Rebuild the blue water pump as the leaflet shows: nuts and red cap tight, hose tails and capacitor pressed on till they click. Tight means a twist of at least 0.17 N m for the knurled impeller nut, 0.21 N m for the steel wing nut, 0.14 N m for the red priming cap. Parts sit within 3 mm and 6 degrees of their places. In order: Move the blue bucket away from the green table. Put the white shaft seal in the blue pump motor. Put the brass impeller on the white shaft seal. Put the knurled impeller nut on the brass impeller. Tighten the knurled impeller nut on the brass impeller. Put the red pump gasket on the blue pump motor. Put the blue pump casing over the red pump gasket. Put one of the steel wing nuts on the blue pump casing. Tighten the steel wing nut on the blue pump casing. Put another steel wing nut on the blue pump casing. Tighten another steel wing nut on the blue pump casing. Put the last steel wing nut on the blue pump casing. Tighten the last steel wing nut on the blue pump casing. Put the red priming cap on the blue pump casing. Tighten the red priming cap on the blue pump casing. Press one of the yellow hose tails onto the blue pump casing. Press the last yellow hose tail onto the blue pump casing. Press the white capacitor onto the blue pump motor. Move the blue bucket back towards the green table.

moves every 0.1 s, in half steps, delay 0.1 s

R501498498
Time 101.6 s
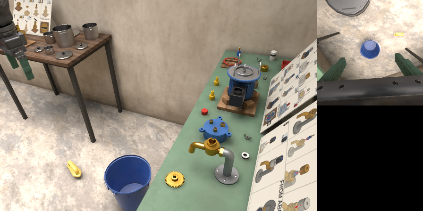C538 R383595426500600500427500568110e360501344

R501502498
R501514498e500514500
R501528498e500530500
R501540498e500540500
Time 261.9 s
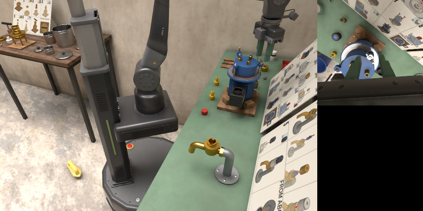C538 R598613471500600500536500407039e510534489

R527520551500428500495
R528538549500416500500
R526540549500412500500
R525540546500412500505
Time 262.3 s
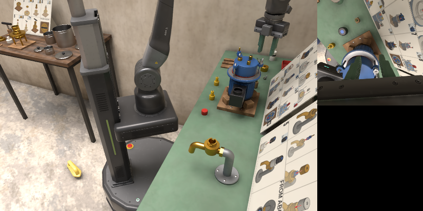C538 R604618482500600500579500439039e516537492

R523542544503414499500
R524540542503414499500
R526540542500412500500
R527538545500412500500
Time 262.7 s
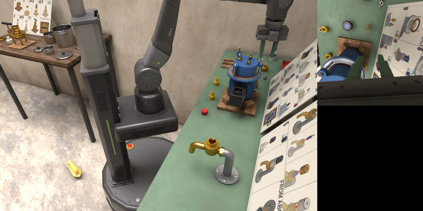C538 R610627491500600500600500500034e523540495

R525540544500412500500
R524542542501412498500
R522542541503414499500
R521542543502414501500
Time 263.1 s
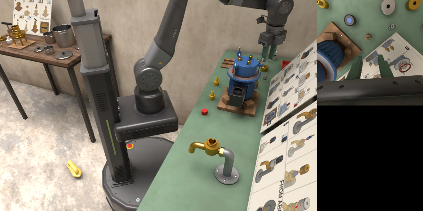C538 R616636501500600500579500561034e531544500

R523542544500412500500
R524544542500412500500
R525544540501414498500
R526546542501416498500
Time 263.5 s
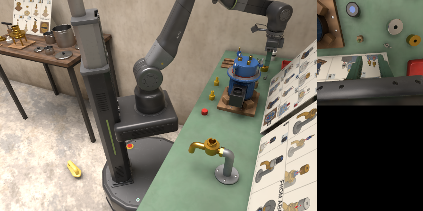C538 R622646510499600500525500597034e539549505

R526548549500420500500
R523552544500444500500
R516552533500470500500
R509542518
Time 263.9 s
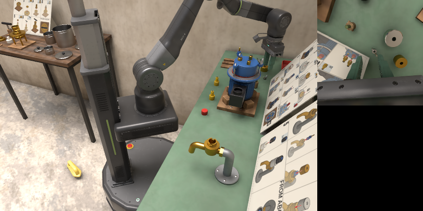C538 R627657519499600499476500597034e547556511

R503532505503498499500
R498518499
R499504497500500500500
R498498499
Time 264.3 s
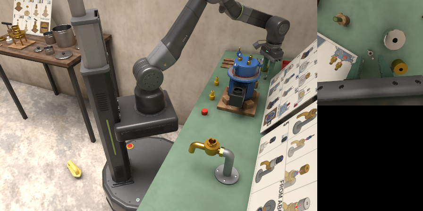C538 R628663521500600500474500596034e548558511

hold
hold
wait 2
R499498497
hold
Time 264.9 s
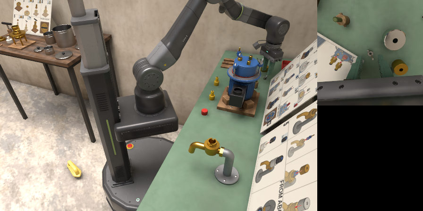C538 R628663521499600500474500596034e548558511

hold
hold
R499508502
R501520504501500498500
R501532503
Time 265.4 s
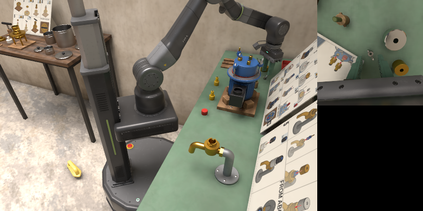C538 R628665521500600500474500596034e549559512

R501536498
R499530497
R498520499
R497508501
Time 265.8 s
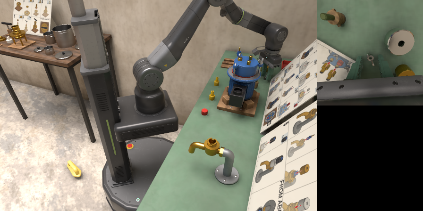C538 R628672521500600500474500596034e552561513

hold
R498498499
R498500499500500500472
hold
R498498499
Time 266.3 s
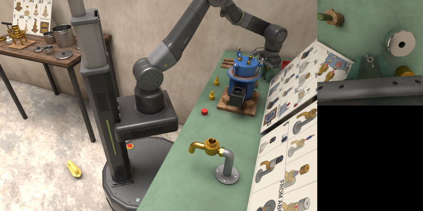C538 R628672521500600500474500596034e552561513

hold
hold
hold
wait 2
R498484499
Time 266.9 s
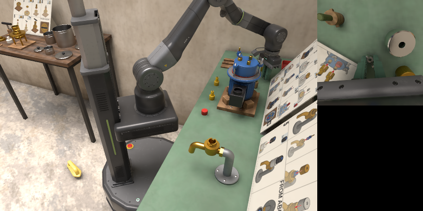C538 R628672521500600500474500596014e552561513

R496464499
R491444495
R481430487500494500500
R463422473500472500500
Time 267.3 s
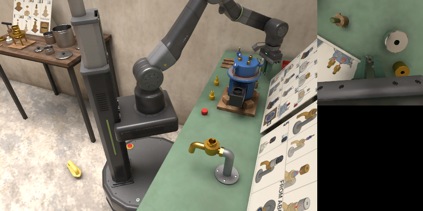C538 R626662520500600500472500596014e546556511

R444420458500450500500
R434420452500432500500
R431422454500422500500
R432422456499420502500
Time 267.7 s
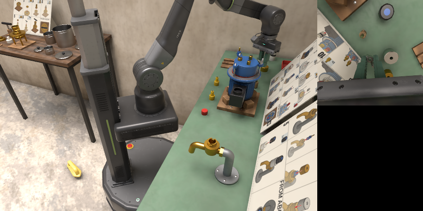C538 R613645511501600501431500573014e530544503

R432422456499420502500
R435424455500418500500
R435426455498418499500
R436426453498420499500
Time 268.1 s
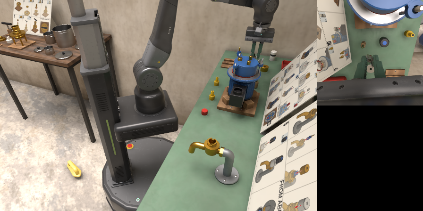C538 R599628501501600501402500520014e513536497

R438426454499420502500
R439432456499426502500
R444444460498438499500
R450466466498458499500
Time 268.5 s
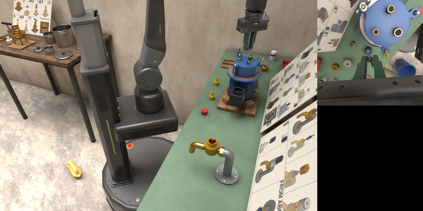C538 R586614492501600501406501467014e497532492

R458488473499478502500
R475508485
R491520495500498500500
R500514500
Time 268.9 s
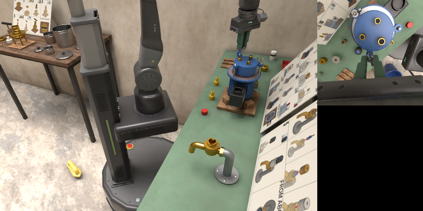C538 R581615488500600500409500458014e492531490

hold
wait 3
R499500502
hold
R500502500
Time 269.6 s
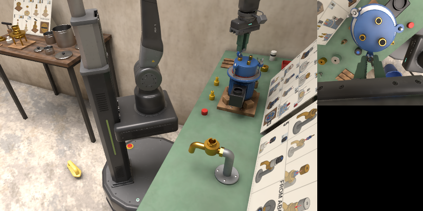C538 R581615488500600500409500458014e492531491

hold
hold
hold
R499502504
R498504506
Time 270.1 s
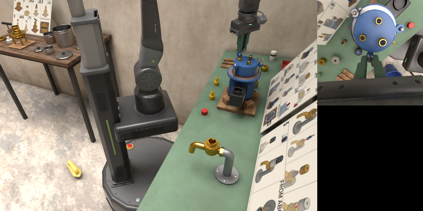C538 R581616488500600500409500458014e492531491

R497508503
R497510501500502500500
R497508501500516500500
R497506501500530500500
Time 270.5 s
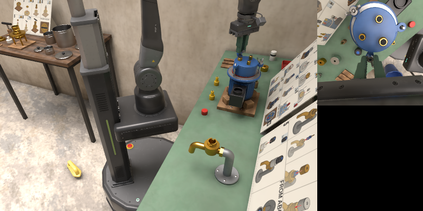C538 R581618489500600500407500462014e492531491

R497504501500536500500
R500504500500536500500
R500504500500536500500
R500504500500542500500
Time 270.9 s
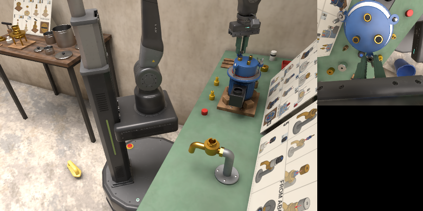C538 R580619489500600500401500488014e493531491

R500502500500566500500
R500500500500592500500
R500498500500604500500
R497498501500606500500
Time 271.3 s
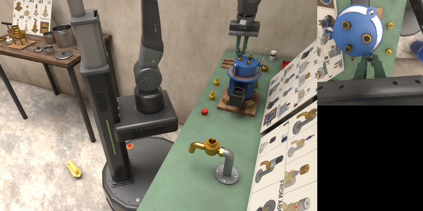C538 R580619489500600500412500548014e493531491

R497498501500606500500
R497498501500608500500
R497498501500608500500
R497498501502608501500
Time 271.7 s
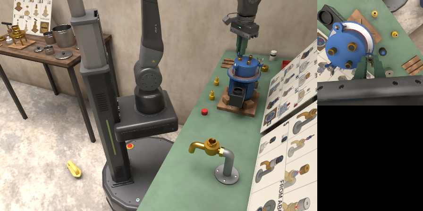C538 R581619489500600500474500597014e492531491

R497498503502606501500
R497498503500606500500
R497498503500608500500
R497498503502608501500
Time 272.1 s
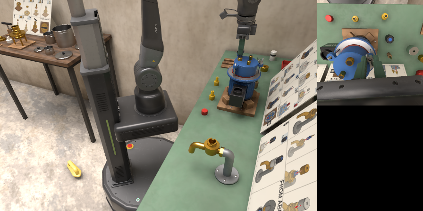C538 R581619489500600500551500586014e492531491

R499498504502608501500
R499498504502608501500
R499498504502606501500
R498500506500606500500
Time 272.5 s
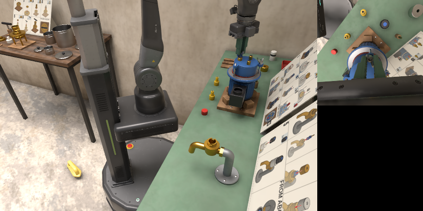C538 R580619489500600500597500523014e493531491

R499500504500608500500
R499500504503608499500
R499498504503606499500
R499498504502606501500
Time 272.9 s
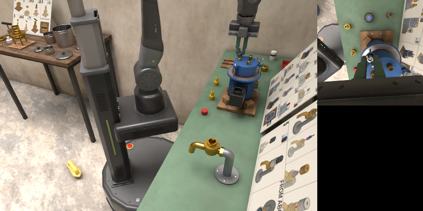C538 R580619489500600500584500446014e492531491

R501500504500608500500
R501500504500600500500
R501500504501562498500
R501500504501524498500
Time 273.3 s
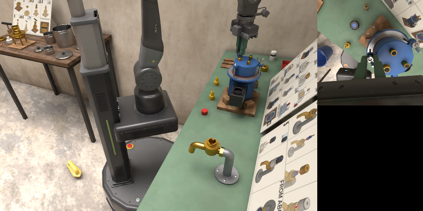C538 R580619489500600500533500405014e493531491

hold
hold
R499500502500500500500
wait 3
R500500500500500500500
hold
hold
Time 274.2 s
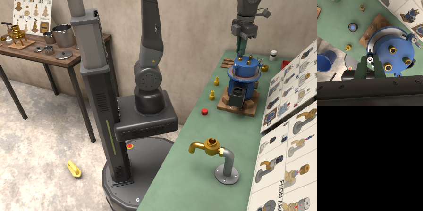C538 R580619489500600500530500404014e493531491

hold
R499500502500498500525
R499500502500494500500
R501500503502484501500
R501500503503446499500
R500500500501408498500
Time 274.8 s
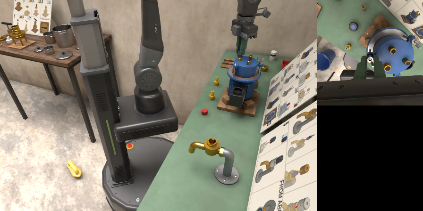C538 R581619489500600500540500408035e493531491

R498500499500390500500
R498500499500386500500
R500500500500386500500
R497498501500386500500
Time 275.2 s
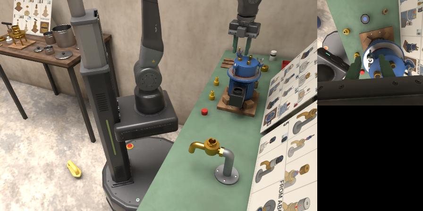C538 R581619489500600500594500466039e493531491

R497498501500386500500
R498498499500388500500
R498500499500388500500
R500500500500386500500
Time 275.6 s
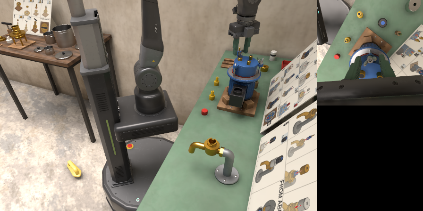C538 R580619489500600500588500548039e493531491

R500500500501386498500
R500500500501386498500
R497498501500386500500
R497498501498386499500
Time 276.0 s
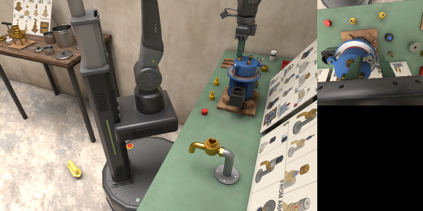C538 R580619489500600501521499598039e493531491

R498500499498388499500
R498500499500388500500
R500500500500386500500
R500498500500386500500
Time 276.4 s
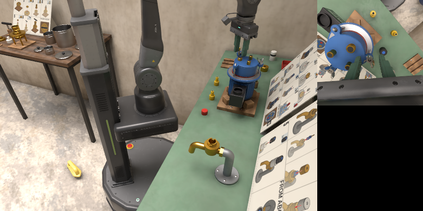C538 R580619489500600500441500581039e492531491

R500498500500386500500
R500500500500386500500
R498500499500388500500
R498500499498388499500
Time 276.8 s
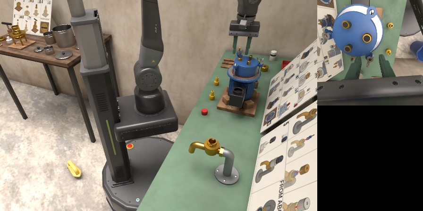C538 R580619489500600500400500508039e493531491

R500500500501386498500
R500500500501386498500
R500500500500386500500
R498498499500386500500
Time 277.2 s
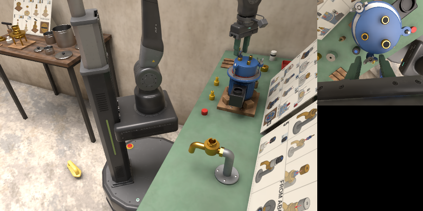C538 R581619489500600500428500431039e493531491

R500498500500388500500
R497498501500396500468
R497500501500434500500
R498500499501476498500
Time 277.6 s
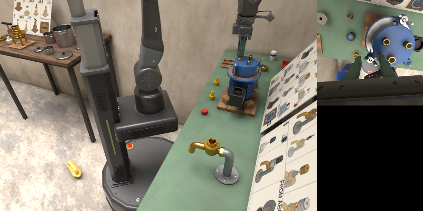C538 R580619489500600500497500400039e493531491

R500500500
R499500502500500500500
hold
R499500502500508500500
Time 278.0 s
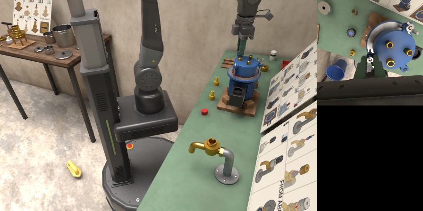C538 R580619489500600500502500400014e493531491

R499498502500548500500
R499498502500590500500
R499498502500610500500
R499498502500616500500
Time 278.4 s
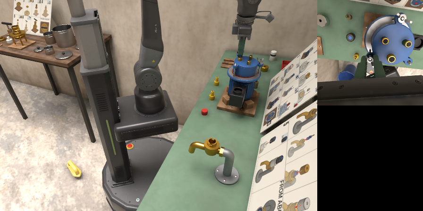C538 R580619489500600500459500409014e493531491

R499498502500616500500
R499498502500616500500
R499498502500616500500
R499498502500614500500
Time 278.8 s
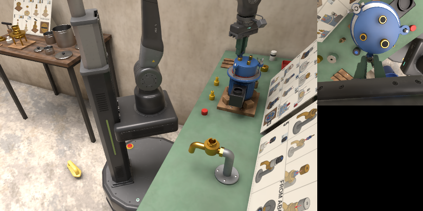C538 R580619489500600500404500471014e493531491

R499498502502614501500
R499498502502616501500
R499498502500616500500
R499498502500614500500
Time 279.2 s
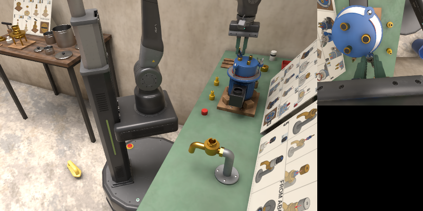C538 R580619489500600500415500553014e493531491

R499498502502614501500
R497498501502614501500
R497498501500614500500
R497498501500614500500
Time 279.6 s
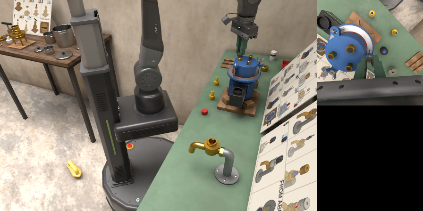C538 R580619489500600500485500599014e493531491

R499498502502614501500
R499498502502614501500
R499498502500614500500
R499498502500614500500
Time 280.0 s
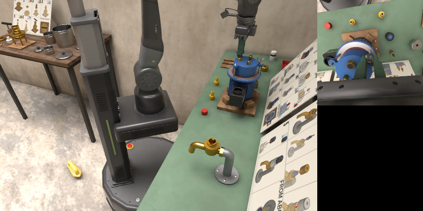C538 R580619489500600500564500577014e493531491

R499498502500614500500
R499500502500614500500
R499500502501614498500
R499500502500614500500
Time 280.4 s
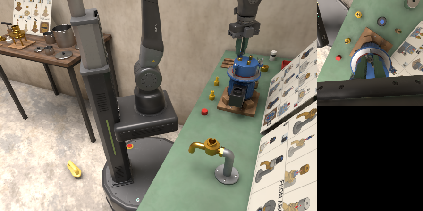C538 R580619489500600500600500502014e493531491

R499500502500614500500
R499500502501614498500
R499500502500614500500
R499500502500606500500
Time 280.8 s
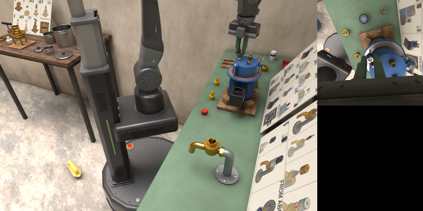C538 R580620489500600500567500426014e493531491

R499500502501566498500
R499500502500524500500
hold
hold
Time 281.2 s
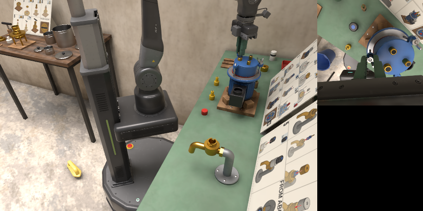C538 R580620489500600500532500405014e493531491

R499500502501496498525
R499500502501484498500
R499500502500446500500
R499500502500408500500
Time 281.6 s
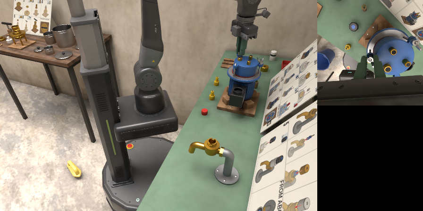C538 R580620489500600500541500409031e493531491

R499498502500390500500
R498498499500386500500
R498500499500386500500
R498500499500388500500
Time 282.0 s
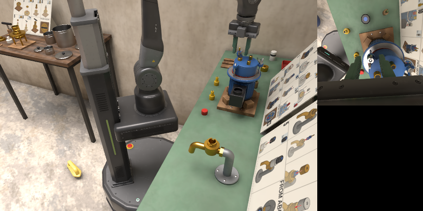C538 R580619489500600500595500468039e493531491

R500498500500388500500
R500498500500388500500
R500500500500388500500
R500500500500386500500
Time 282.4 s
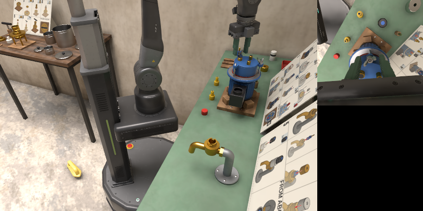C538 R581619489500600500587500549039e493531491

R498500499500386500500
R498500499500388500500
R498500499500388500500
R498500499500386500500
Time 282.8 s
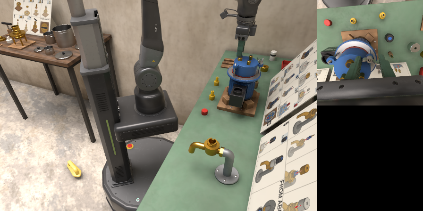C538 R580620489500600500521500598039e493531491

R498498499500386500500
R500498500500388500500
R500498500500388500500
R499500502501388498500
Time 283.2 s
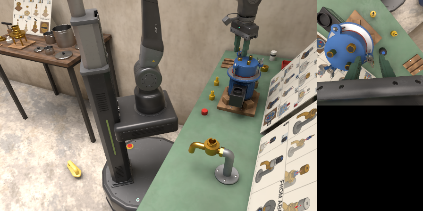C538 R580619489500600500441499580039e493531491

R497500501501388498500
R498498499498386499500
R500498500498386499500
R500500500500388500500
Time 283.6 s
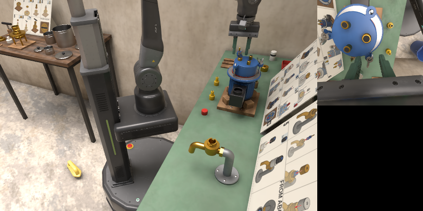C538 R580619489500600500400500508039e493531491

R498500499500388500500
R498498499500386500500
R498498499500386500500
R500500500501388498500
